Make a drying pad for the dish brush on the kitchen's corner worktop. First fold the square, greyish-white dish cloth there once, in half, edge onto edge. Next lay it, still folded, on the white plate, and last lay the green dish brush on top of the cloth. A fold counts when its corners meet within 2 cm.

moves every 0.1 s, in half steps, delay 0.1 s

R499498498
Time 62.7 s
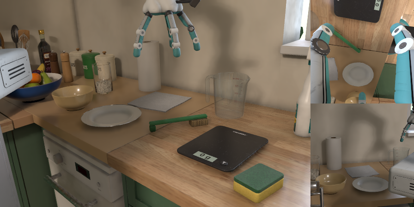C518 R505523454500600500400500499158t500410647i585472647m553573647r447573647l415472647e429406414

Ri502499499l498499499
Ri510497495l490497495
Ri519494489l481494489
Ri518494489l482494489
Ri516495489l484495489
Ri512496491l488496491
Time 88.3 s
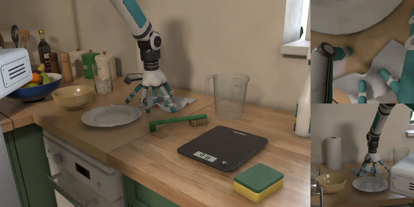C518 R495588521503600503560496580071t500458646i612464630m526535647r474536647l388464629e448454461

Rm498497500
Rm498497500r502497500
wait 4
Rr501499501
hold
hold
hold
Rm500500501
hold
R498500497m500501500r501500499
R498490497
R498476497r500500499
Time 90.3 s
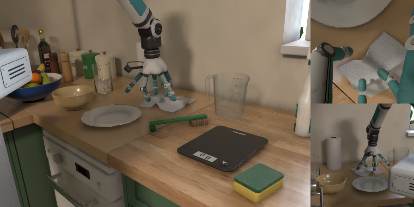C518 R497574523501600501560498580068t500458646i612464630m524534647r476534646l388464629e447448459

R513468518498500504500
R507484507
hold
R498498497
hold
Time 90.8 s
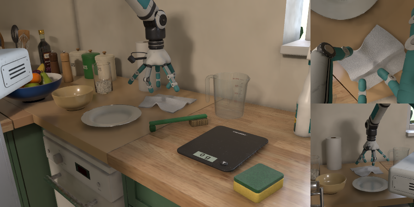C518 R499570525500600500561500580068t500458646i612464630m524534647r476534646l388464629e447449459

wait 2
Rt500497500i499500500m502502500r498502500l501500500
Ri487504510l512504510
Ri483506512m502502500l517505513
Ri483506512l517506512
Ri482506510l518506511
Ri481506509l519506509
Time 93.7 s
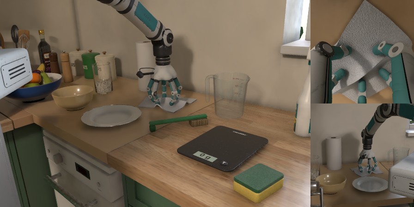C518 R505588537500600500560500580074t500455646i543486647m527536647r474536646l457486646e451474466

Ri519494501m512516501r488516501l481494501
Ri517494499m511514500r489515500l483494500
Ri513496499m507509499l487496499
hold
hold
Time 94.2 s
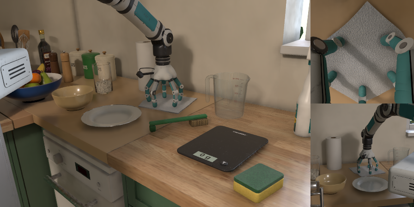C518 R505588537500600500560500580119t500435646i567478647m540555647r460556647l434479647e451474466

hold
hold
hold
R499500498500502500500
R501500502500508500500
R505500507500516500500
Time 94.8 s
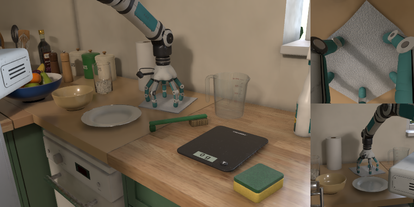C518 R505588537500600500562500578121t500435646i569477647m541557647r459557647l431478646e451475466

R509500513500524500500
R512500516500528500500
R510500515500524500500
R507496510500518500500
R503482505500510500500
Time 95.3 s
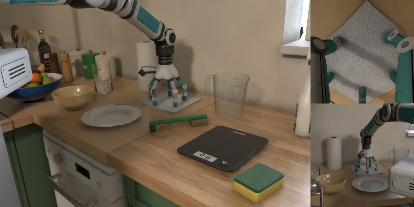C518 R508588541500600500577500564121t500435646i569477647m541557647r459557647l431478646e452482467

R499466498
R493442493
R485426486
R472420478
R462426471
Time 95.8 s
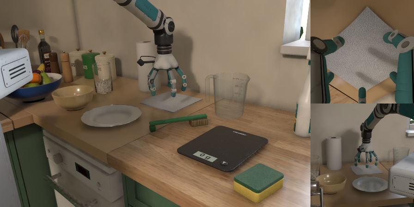C518 R505573538500600500578500563122t500435646i570477647m542558647r458558647l431478646e450466465

R466444473
R479462481
R490482490
hold
hold
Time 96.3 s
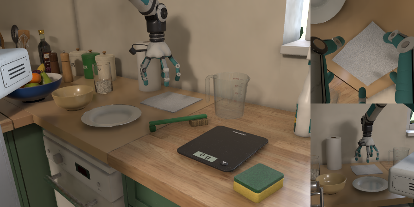C518 R500565535500600500578500563122t500435646i570477647m542558647r458558647l431478646e447454462

hold
Rt500514500i505498501m493490500r495506500l495498501
Rt500524501i513496497m488484500r492511497l487496498
Rt500523501i519494494m489485501r488516495l481494494
Rt500521500i519494493m491488501r488516493l481494493
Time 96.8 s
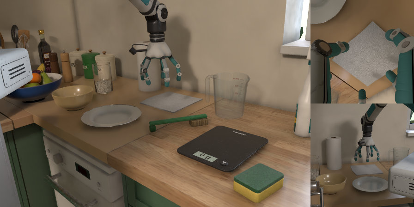C518 R500565535500600500578500563106t500455648i581474645m532545647r451567645l420474645e447454462

Rt500514499i518494492m492489501r489516492l482494492
Ri515495492m492489500r490514492l485495492
Ri512496493m492489499r493511493l488496493
Ri509497495m492489499r494508495l491497495
Ri506498497r496506496l494498497
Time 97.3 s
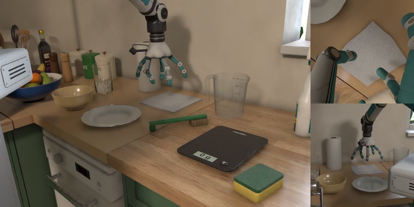C518 R500565535500600500578500563100t500469647i603467634m521529647r437587635l397467634e447454462

Ri506498497r496505497l494498497
Ri505498497r496505497l495498497
Ri505498497r497504497l495498497
R499498498500502500500r498503498
R507508503500504500500
R516522506502508499500r499501499
